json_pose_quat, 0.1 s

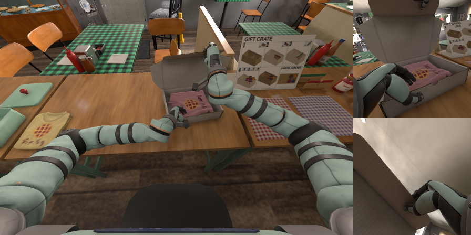R 635 -120 299, 93 6 -35, 35 2 94, 0, tips 13 31 105, 18 43 106, 4 45 105. L 471 -41 81, 24 -61 -76, -97 -20 -14, 30, tips 13 -18 104, 18 -60 105, 4 -61 105. Base. Head 0 47. Camera 145 0 542, 57 0 -82, 0 -100 0
{"right": {"position": [0.635, -0.120, 0.299], "rotation": [0.391, 0.563, 0.599, 0.415], "gripper": 0.000, "thumb": [0.013, 0.031, 0.105], "index": [0.018, 0.043, 0.106], "middle": [0.004, 0.045, 0.105]}, "left": {"position": [0.471, -0.041, 0.081], "rotation": [0.165, 0.712, -0.609, 0.308], "gripper": 0.030, "thumb": [0.013, -0.018, 0.104], "index": [0.018, -0.060, 0.105], "middle": [0.004, -0.061, 0.105]}, "base": [0.000, 0.000, 0.000], "head": [0.000, 0.821]}

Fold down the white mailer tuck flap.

{"right": {"position": [0.636, -0.121, 0.299], "rotation": [0.394, 0.561, 0.597, 0.417], "thumb": [0.013, 0.047, 0.099], "index": [0.017, 0.033, 0.102], "middle": [0.003, 0.043, 0.105]}, "left": {"position": [0.474, -0.047, 0.075], "rotation": [0.164, 0.712, -0.609, 0.309], "index": [0.018, -0.061, 0.105], "middle": [0.004, -0.060, 0.105]}}
